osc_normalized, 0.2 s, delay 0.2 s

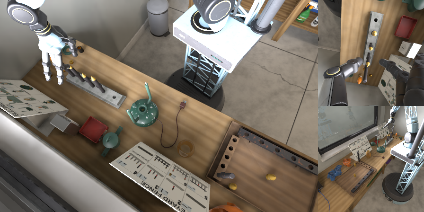R 626 -361 315, 0 0 -100, 93 38 0, 46, tips 0 -36 175, 30 122 160, 0 33 178, -30 125 157. Base. Camera 681 312 974, -22 -28 -93, -68 73 -6

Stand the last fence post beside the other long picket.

[-0.046, 0.235, 0.027, -0.002, -0.003, 0.058, 0.39, 0.000, 0.000, 0.000, 0.000, 0.000, 0.000, 0.000, 0.000, 0.000, 0.000, 0.000, 0.000, 0.000, 0.000, 0.000]
